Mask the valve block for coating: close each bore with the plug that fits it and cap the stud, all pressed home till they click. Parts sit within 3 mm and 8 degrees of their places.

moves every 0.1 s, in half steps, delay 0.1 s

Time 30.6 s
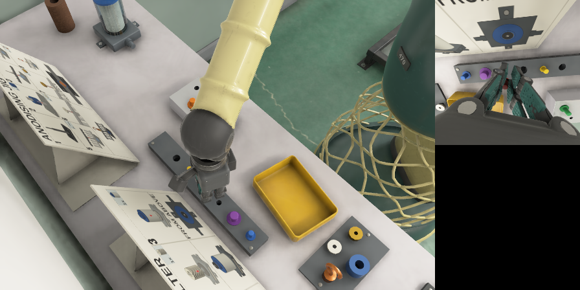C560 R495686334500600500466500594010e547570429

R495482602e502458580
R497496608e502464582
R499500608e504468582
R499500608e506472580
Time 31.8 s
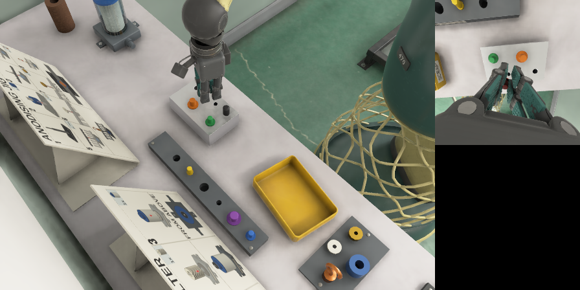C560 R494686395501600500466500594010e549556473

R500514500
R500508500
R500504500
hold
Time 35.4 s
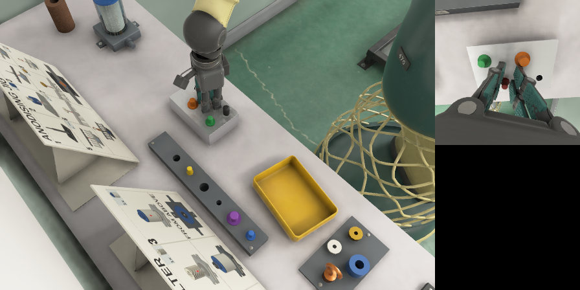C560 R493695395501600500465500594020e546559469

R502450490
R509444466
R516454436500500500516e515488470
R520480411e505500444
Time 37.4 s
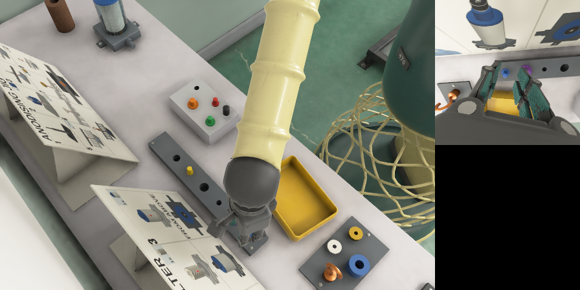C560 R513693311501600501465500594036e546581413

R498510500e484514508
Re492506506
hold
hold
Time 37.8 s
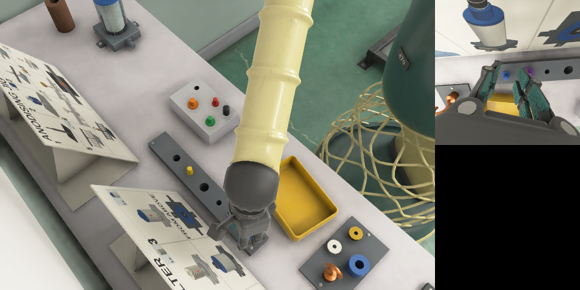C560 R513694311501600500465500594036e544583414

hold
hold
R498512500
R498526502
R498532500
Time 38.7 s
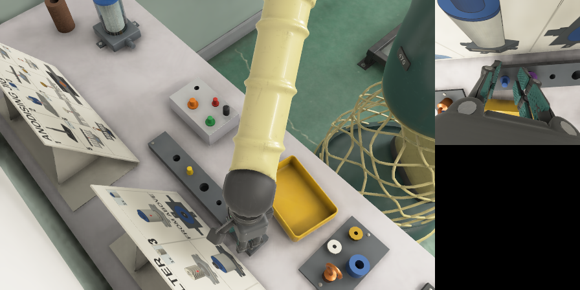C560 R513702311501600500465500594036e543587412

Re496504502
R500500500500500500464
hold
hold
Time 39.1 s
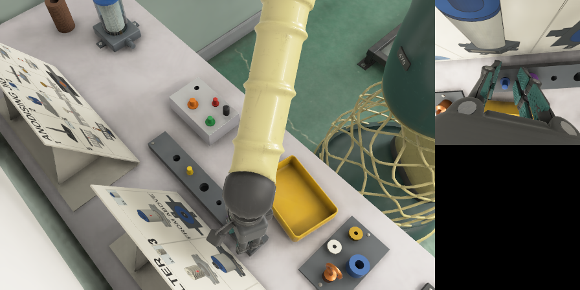C560 R512702311501600500465500594029e542587412

hold
hold
hold
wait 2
R500476502
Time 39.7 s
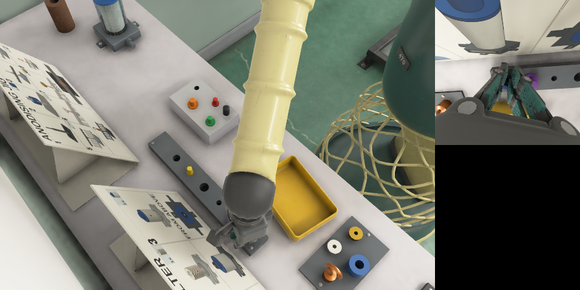C560 R513702311501600500465500594010e542587412

R498448504
R496426512e509464526
R489420526e505460538
R479438555e496458558
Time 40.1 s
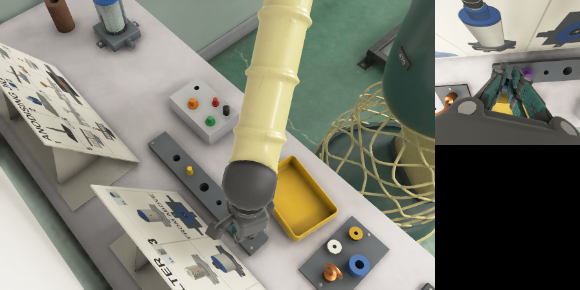C560 R512690313500600500465500594010e544580418

R472462581e488462574
R467484597500500500500e484470582
R465496601e484476584
R465500603e484480582
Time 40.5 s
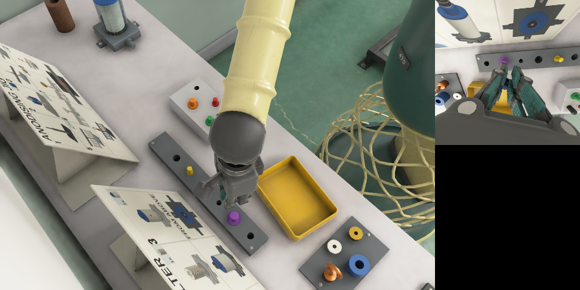C560 R506683331500600499465501594010e541572436

R465500603e486480582
R465500603e488484580
R465502603e490488580
R465500601e492490580
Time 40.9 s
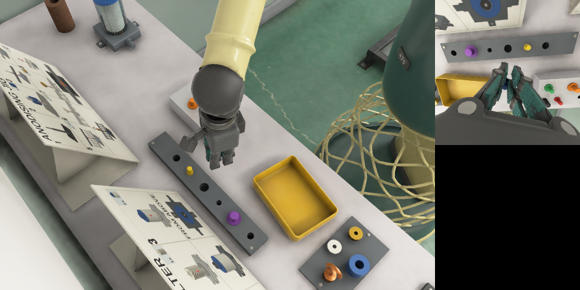C560 R498683354500600500465500594010e539569455

R467498603e496490582
R469498603e498492582
R467500603e500494580
R467500601e500498578
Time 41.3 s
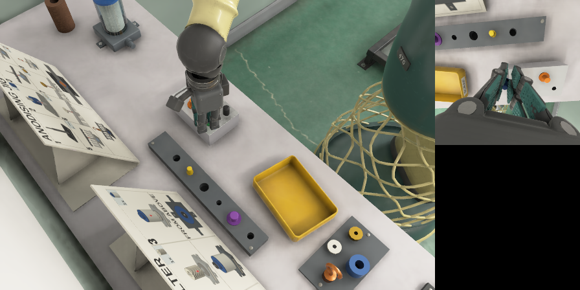C560 R491683377500600499465501594010e538567473

R467500599e502500576
R467498595e504502572
R470498589e504504566
R476506571e503506552
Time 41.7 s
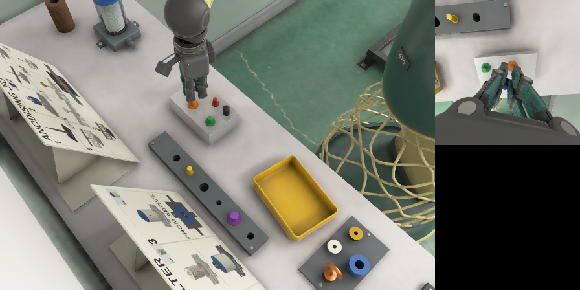C560 R483683399500600500465501594010e539567490

R483514550e499508532
R491518524e496508512
R498520508e494506500
R500516500e494504496
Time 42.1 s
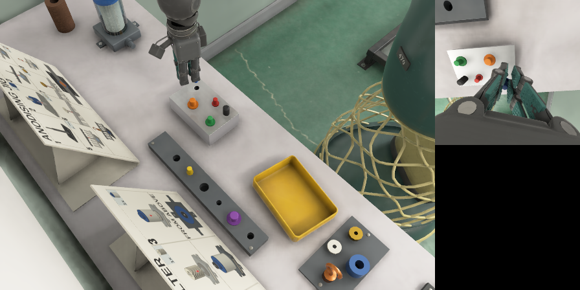C560 R480686408500600500465500594010e538569495

R500508500
R500502500
hold
hold
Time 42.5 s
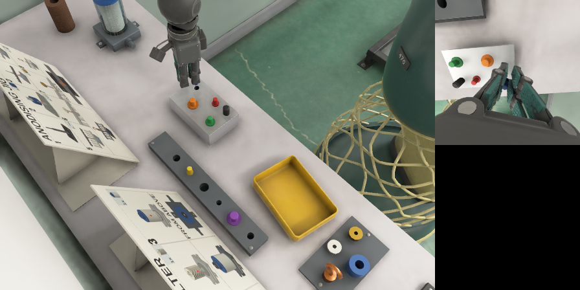C560 R480688408500600500465500594010e538569494

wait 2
R500500498
R500504498
R502506498
R502508500
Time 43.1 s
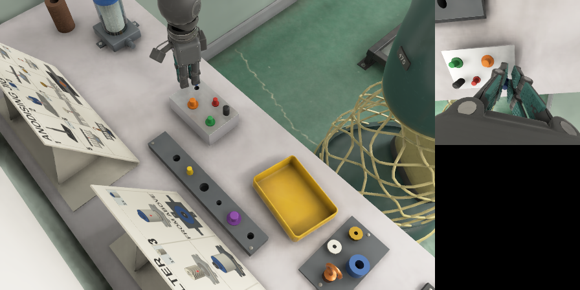C560 R480689408500600500465500594010e538570494

R500510500
R500512498
R500512498
R500510500
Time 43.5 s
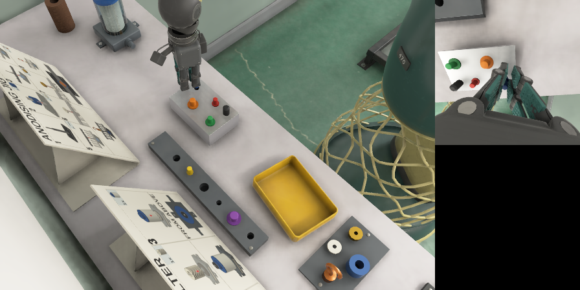C560 R480692408500600500465500594010e537570493

R500510500
R502510500
R502510500
R500510500
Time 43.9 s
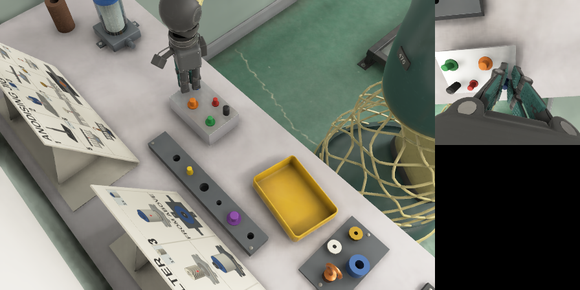C560 R480694408500600500465500594010e536571493

R500512500
R500510500
R500510500
R500512500
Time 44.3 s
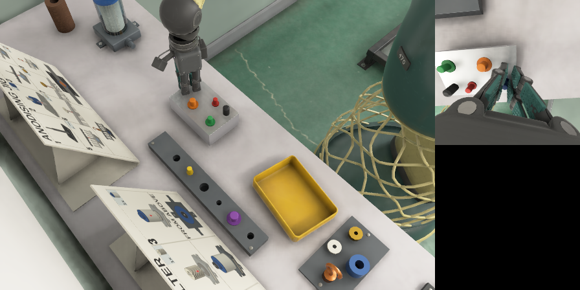C560 R480695408500600500465500594010e535572492

R500500500
hold
hold
hold
hold
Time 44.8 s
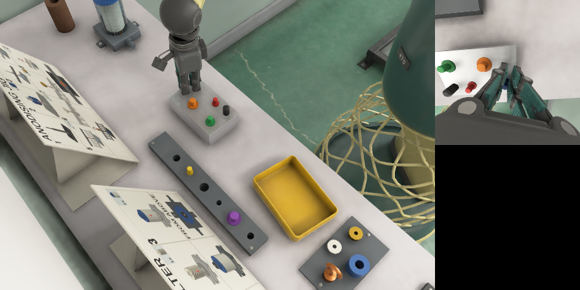C560 R480695408500600500465500594010e536571492

hold
R500500500500500500514
R500500500500500500509
hold
hold
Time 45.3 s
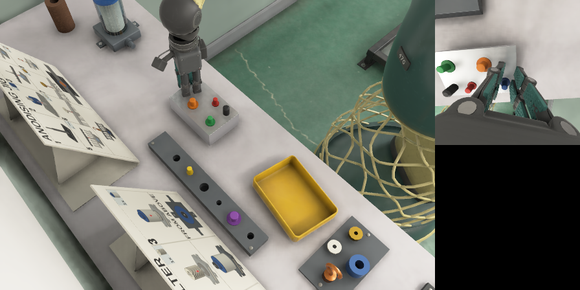C560 R480696408500600500465500594020e536571492

hold
R500484500
R502462500
R506442498
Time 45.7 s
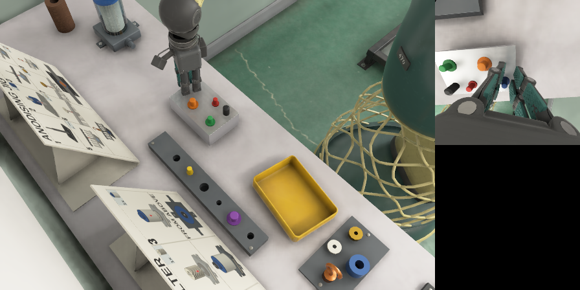C560 R480692408500600500465500594020e537570493

R512430498500500500540e528472519
R526426501e533468523
R544432503e539462523
R558440504e543460523
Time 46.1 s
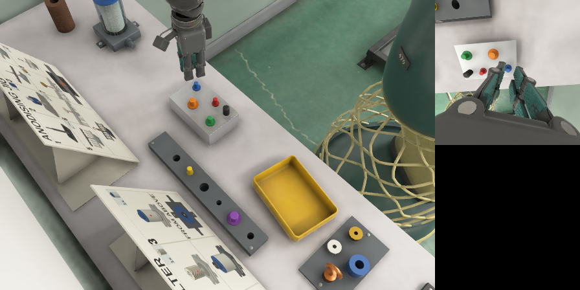C560 R486676409500600500465500594020e545562497

R564446502e545462523
R554460501e536472517
R536474501e524482511
R516488500e510492506
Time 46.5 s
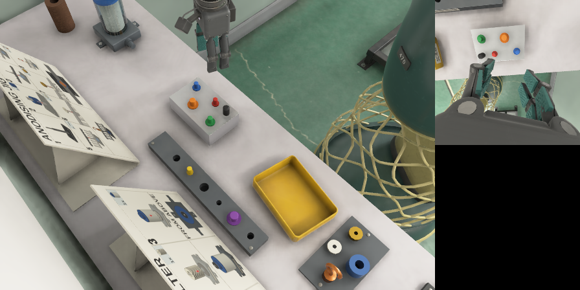C560 R498667409500600500465500594060e553555501

R504496500e502498502
R502500500e498502500
hold
hold
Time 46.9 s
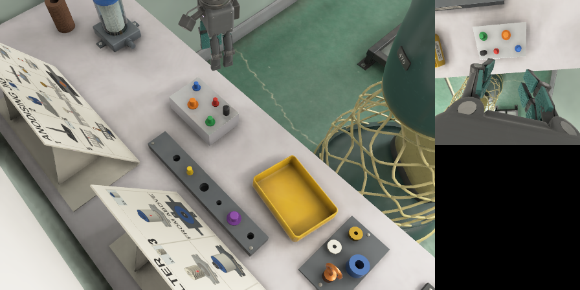C560 R498667409500600500465500594060e553555502

hold
hold
hold
hold
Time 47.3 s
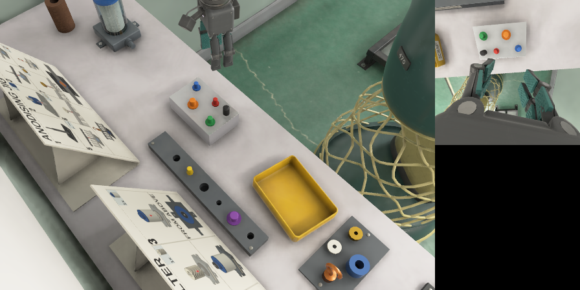C560 R498667409500600500465500594060e553555502

hold
hold
hold
hold
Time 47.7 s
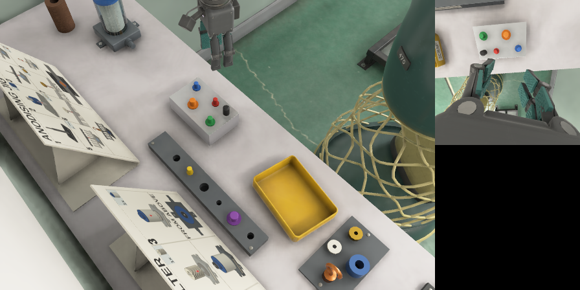C560 R498667409500600500465500594060e553555502

done
